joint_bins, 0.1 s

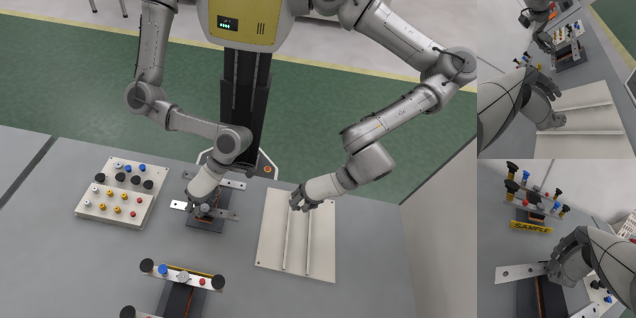R joints 44 11 -64 92 8 -109 105, 606 4 104, 0 -1 -100, 81 -59 0, 25, tips 15 29 134, 25 71 136, 5 70 136, -11 46 60. L joints 34 73 -53 116 86 -44 -27, 540 296 134, 0 0 -100, -37 93 0, 40, tips 14 -23 134, 26 -79 135, 7 -79 135, -11 -43 71. Torso joints 891. Base. Camera 968 137 860, -59 -8 -80, -20 98 5

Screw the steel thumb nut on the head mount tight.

130 141 121 140 133 151 105 92 128 127 128 128 129 128 128 132 128 128 127 131 128 128 128 128 128 128 128 97 128 128 128 128 128 128 128 128 128 128 128 128 128 128 128 128
